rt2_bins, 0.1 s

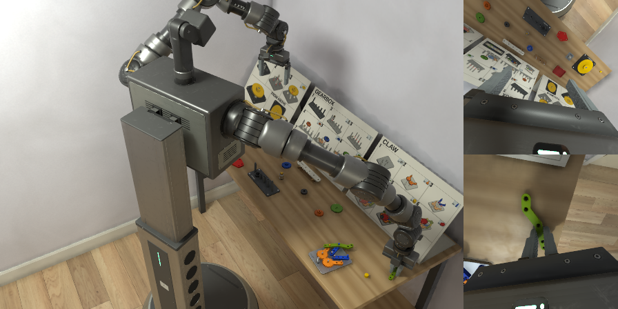R 307 -725 12, 0 0 -100, -3 -100 0, 13. L 538 -12 460, 0 0 -100, 0 100 0, 110. Base. Camera -867 -938 1449, 59 49 -64, 62 -78 -2

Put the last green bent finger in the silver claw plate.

0 128 128 134 128 128 128 255 128 128 128 128 128 128 0 128 128 128
